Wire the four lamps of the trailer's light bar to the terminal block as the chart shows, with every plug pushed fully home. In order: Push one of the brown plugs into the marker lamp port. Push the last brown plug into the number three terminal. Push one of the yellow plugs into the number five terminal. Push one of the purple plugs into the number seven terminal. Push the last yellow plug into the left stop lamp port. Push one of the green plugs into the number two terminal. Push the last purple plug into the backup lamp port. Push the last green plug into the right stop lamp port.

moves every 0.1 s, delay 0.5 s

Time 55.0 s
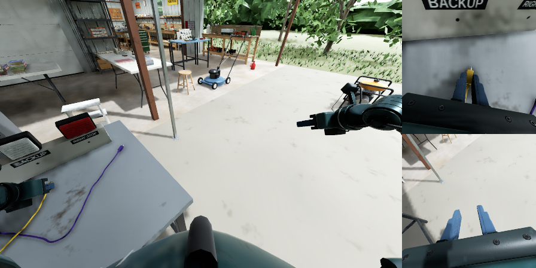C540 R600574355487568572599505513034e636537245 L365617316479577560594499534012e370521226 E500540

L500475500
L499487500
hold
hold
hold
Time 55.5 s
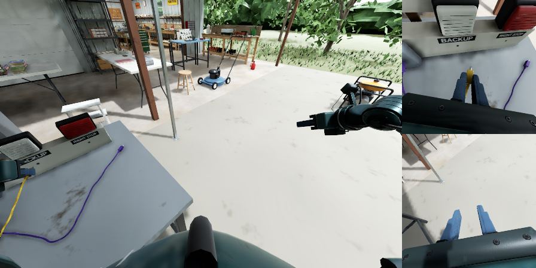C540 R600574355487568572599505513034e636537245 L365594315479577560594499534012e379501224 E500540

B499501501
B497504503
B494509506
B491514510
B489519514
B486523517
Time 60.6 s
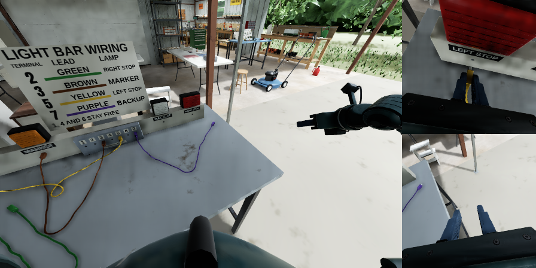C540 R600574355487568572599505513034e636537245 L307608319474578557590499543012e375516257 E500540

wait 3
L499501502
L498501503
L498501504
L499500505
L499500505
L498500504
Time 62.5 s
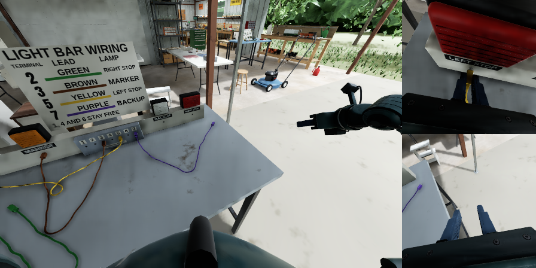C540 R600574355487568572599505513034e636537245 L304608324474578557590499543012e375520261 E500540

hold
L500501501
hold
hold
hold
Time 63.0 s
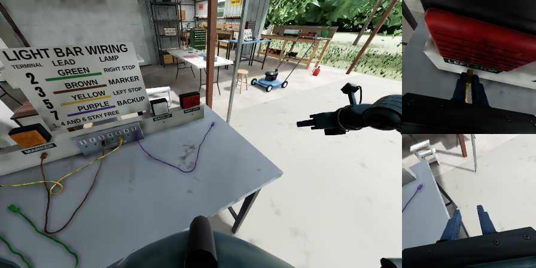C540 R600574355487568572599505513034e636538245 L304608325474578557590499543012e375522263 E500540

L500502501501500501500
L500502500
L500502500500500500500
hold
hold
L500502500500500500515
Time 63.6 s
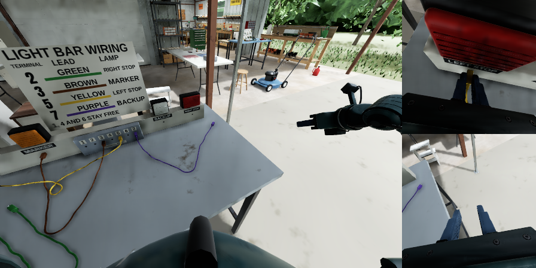C540 R600574355487568572599505513034e636537245 L304608325474578557590499543012e376521262 E500540

L500502500500500500513
hold
hold
L501498498
L504491492
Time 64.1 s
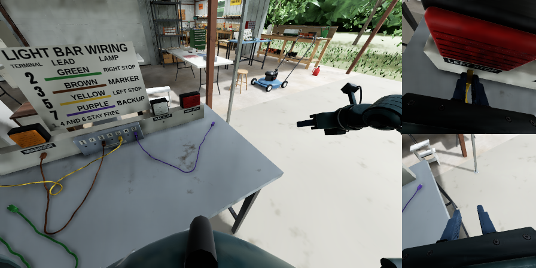C540 R600574355487568572599505513034e636537245 L304608325473577558590499543012e375521261 E500540

L509484486
L520477478500498500500e509461481
L529476471500495500509e513454475
L532481470500490500500e513459468
L533489471499485499500
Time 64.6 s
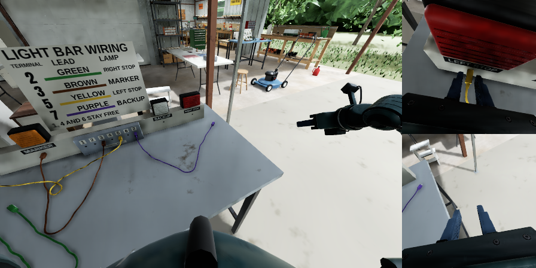C540 R600574355487568572599505513034e636537245 L304608324473577558590499543025e375520261 E500540

L534494472499483499500
L535496474499483499500
L535497476499482499500e500501451
L538498474499480500500e502502461
L544498470500477500500
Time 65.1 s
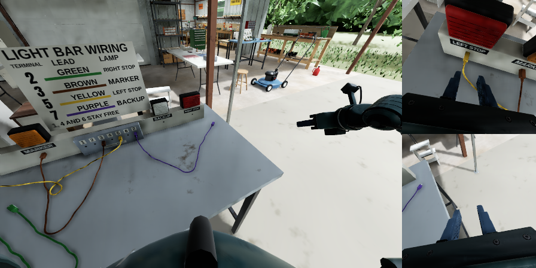C540 R600574355487568572599505513034e636537245 L317598311467577555585499552034e379502249 E500540

L548500467500476500500
L548503465500477500500
L543510467500482500500
L537519471499490500500
L521524481499496500500
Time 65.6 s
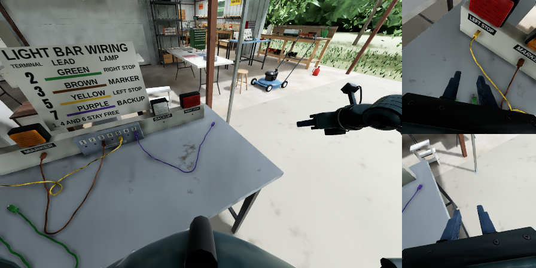C540 R600574355487568572599505513034e636537245 L336596296451578540563499578034e381498223 E500540

L502524494
L493518501
hold
hold
hold
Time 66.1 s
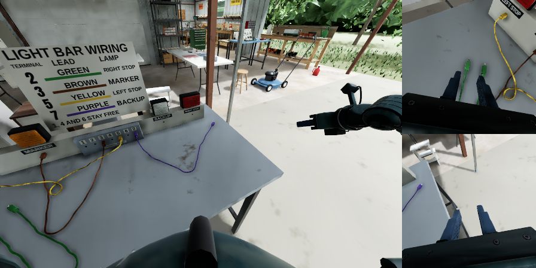C540 R600574355487568572599505513034e636537245 L357601278442578524537499593034e381499216 E500540

hold
L495505503
L489509505500501500500
L484514507501503499500
L480516508501504499500
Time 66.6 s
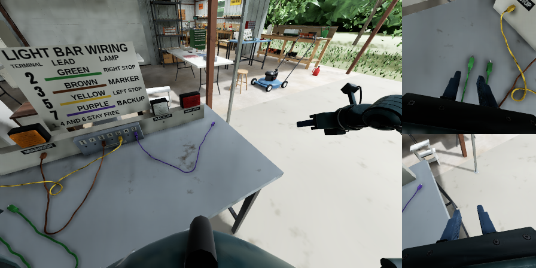C540 R600574355487568572599505513034e636537245 L356607278441578523536500593034e378504219 E500540

L479518509
L481519508500501500500
L486515507
L491510505
L496505502
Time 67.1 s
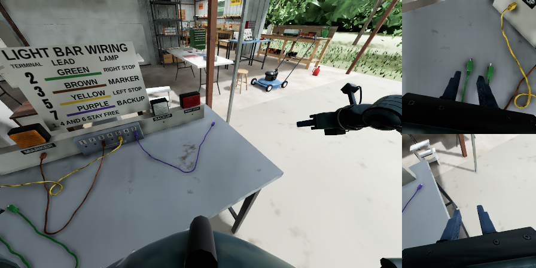C540 R600574355487568572599505513034e636537245 L351611281443578525539499592034e376507220 E500540

hold
L500500500
L500500500500500500466
hold
hold
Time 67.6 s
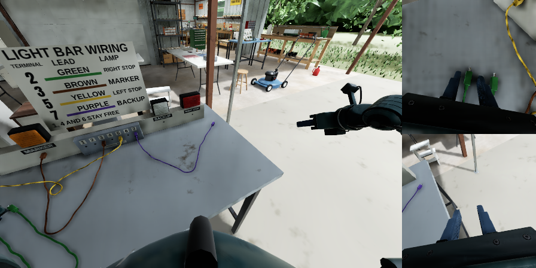C540 R600574355487568572599505513034e636537245 L343619284443578526540498591034e373513224 E500540

hold
hold
hold
hold
hold
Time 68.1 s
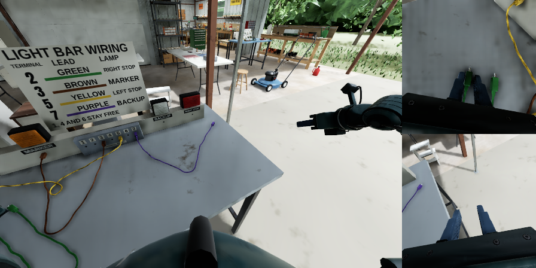C540 R600574355487568572599505513034e636537245 L343619284443578526540498591015e373514224 E500540

L500488501
L500475502
L505462505500501500500
L512455510500502500500
L519453519500505500500
L525457527500510500500
L531467536500514500500
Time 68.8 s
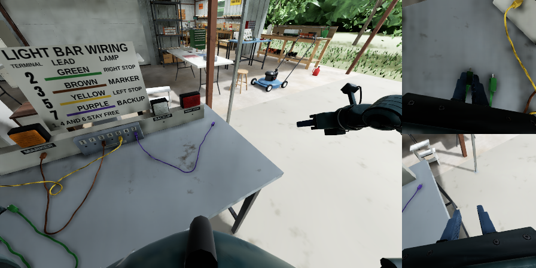C540 R600574355487568572599505513034e636537245 L343616284443578526540498592012e373513224 E500540

L536477542500517500500e500498509
L537485544500518500500
L537491544500518500500
L538499544500518500500
L540506545500519500500
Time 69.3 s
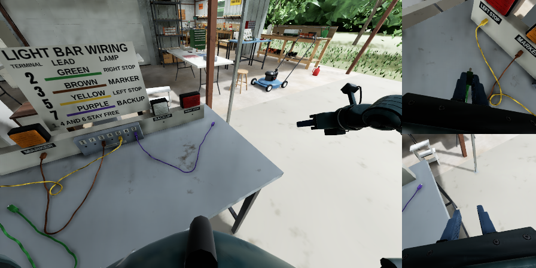C540 R600574355487568572599505513034e636537245 L352593294446578532550499587012e382498221 E500540

L539514545501519500500
L537519544501518500500
L528519537501513500500e484551526
L518517528500508500500e492535523
L514516523500506500500e503505528
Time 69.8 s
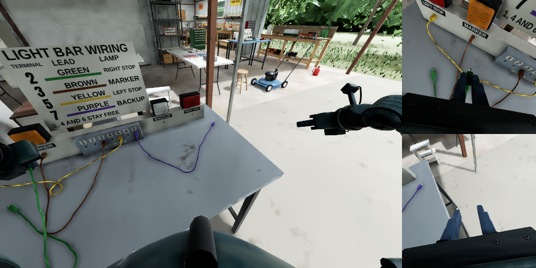C540 R600574355487568572599505513034e636537245 L373588318459578547575500566012e378501229 E500540

L510520527501505500500e511487537
L502527534e518487548
L495528535e518494545
L492519529500501499500e514499532
L492509518e508500517
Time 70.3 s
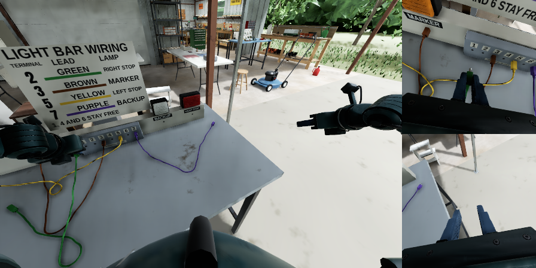C540 R600574355487568572599505513034e636537245 L389597337471578555589500546012e371521245 E500540

L495502508
hold
hold
hold
hold
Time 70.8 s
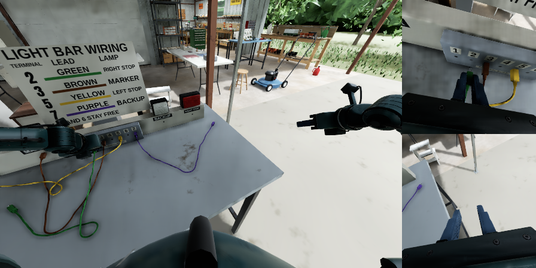C540 R600574355487568572599505513034e636537244 L389608353474578557591499542012e378517265 E500540

hold
L499501499
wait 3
L500499500
L499497501
L498497502
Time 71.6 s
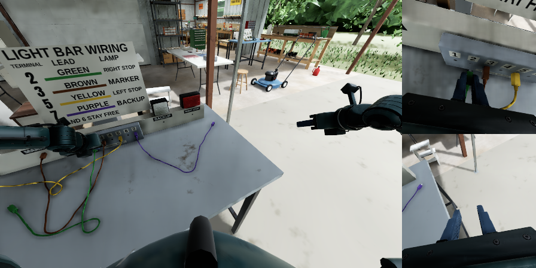C540 R600574355487568572599505513034e636537245 L388609354474578557591499542012e379517267 E500540

L497498503
L498499504
L499499504
L499499505
L498500504
L498500504
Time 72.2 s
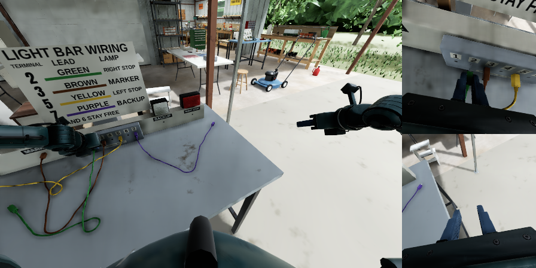C540 R600574355487568572599505513034e636537245 L387608354474578557591499542012e379517267 E500540

L497499505
L496499506
L496499507
L495499508
L494499509
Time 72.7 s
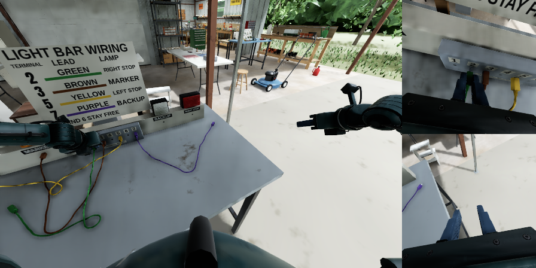C540 R600574355487568572599505513034e636537245 L387608356474578557591499542012e380516268 E500540

L494499510
L494499509
L499501501500500500500
L499500500501500501500
hold
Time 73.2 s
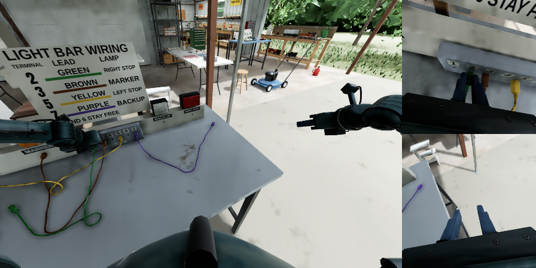C540 R600574355487568572599505513034e636538245 L386608358475579556591499542012e381516270 E500540

hold
hold
hold
L498499500501500501500
L499498500
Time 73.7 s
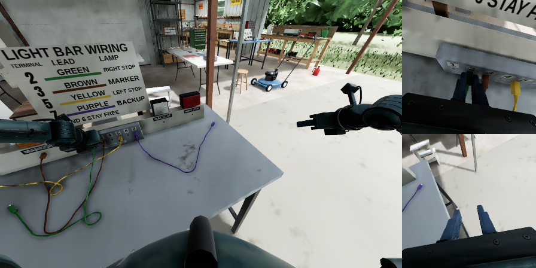C540 R600574355487568572599505513034e636537245 L386608358475579556591499542012e381515270 E500540

hold
hold
L500500500500500500500
hold
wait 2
L500500499500500500515
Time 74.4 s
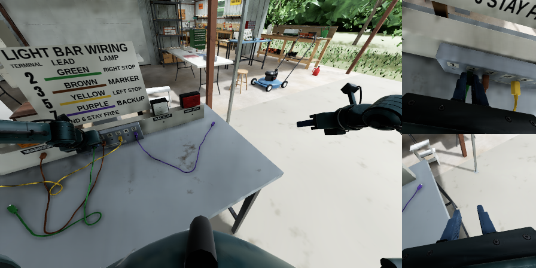C540 R600574355487568572599505513034e636537245 L386608358475578557591499542012e381516270 E500540

L500500499500500500513
hold
L500500500
L501496498
L503487491501499500500
L507478482
L512469473
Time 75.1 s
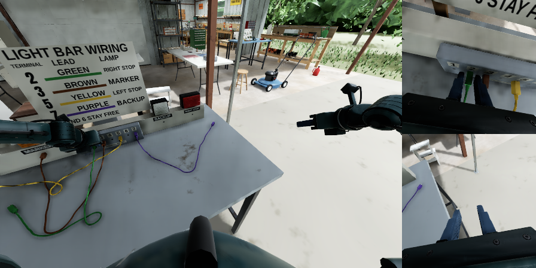C540 R600574355487568572599505513034e636537245 L386608358475578557591499542025e381516270 E500540

L516465468
L520466465
L519470467
L515478474
L510486483e498497485
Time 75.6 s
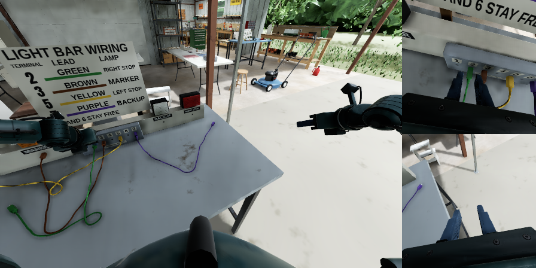C540 R600574355487568572599505513034e636537245 L388601353474578557591499543025e379514264 E500540

L504494492
hold
L500500500
hold
B500501501
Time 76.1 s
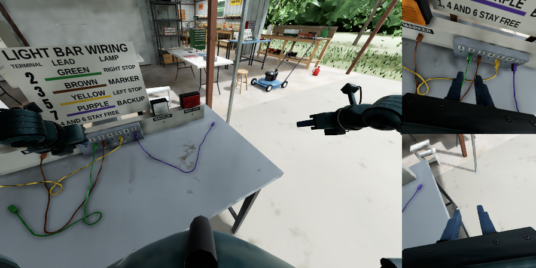C540 R600574355487568572599505513034e636537245 L397586337474578558591499542025e375509247 E500540

B500504507
B500510517
B500516527
B500522536
B499526544
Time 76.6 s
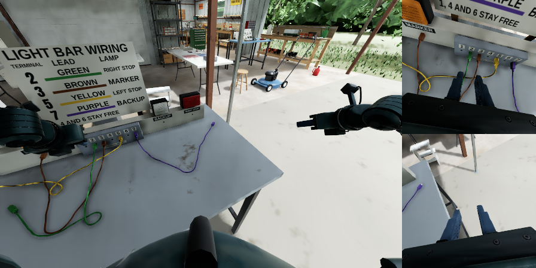C540 R600574355487568572599505513034e636537245 L397585336474578557590499543025e375509245 E500540

B499530551
B499533556
B499535560
B498536562
B498536562
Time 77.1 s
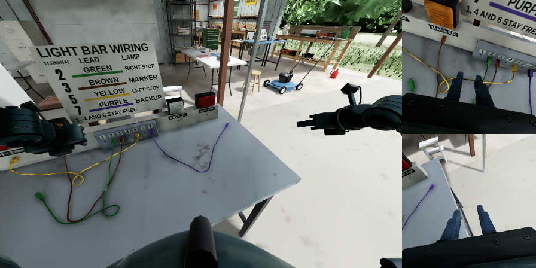C540 R600574355487568572599505513034e638537242 L397585336474578557590499543025e377509247 E500540

L500500499 B499535560
B499533556
B499530551
B499526545
B500522538
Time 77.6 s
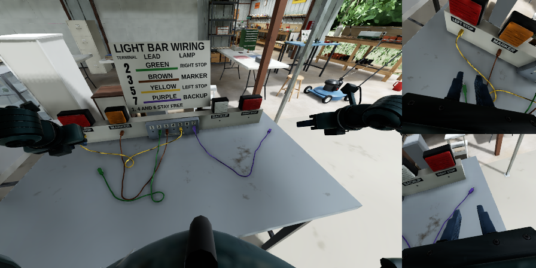C540 R600574355487568572599505513034e639537241 L397585336474578557591499542025e378509248 E500540

B500517529
B500511519
B500505509
hold
hold
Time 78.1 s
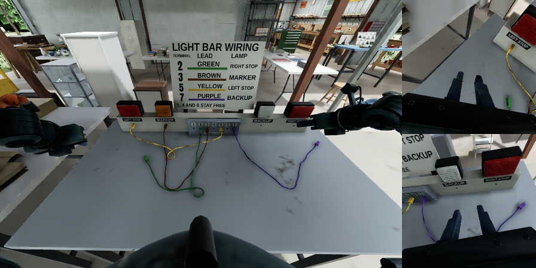C540 R600574355487568572599505513034e638537243 L397585336474578557591499542025e377509247 E500540

hold
hold
R510504501500502500500 L502497506501504500509
R521509501499506500500 L505494513502509501500
R530514502498513500500 L507493518503515502500
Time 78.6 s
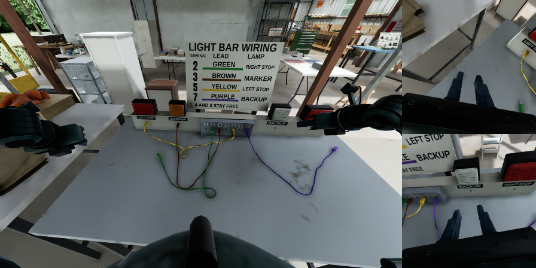C540 R600574355487568572599505513034e636537245 L397585336474578557591499542025e375509245 E500540

R535515503498520500500 L507493520504520502500
R536515502497525500500 L508492521506524501500
R536515500497526500500 L509491521506525500500
R536514499497527501500 L509492521505524500500
R537514498496527501500 L508492520505521500500
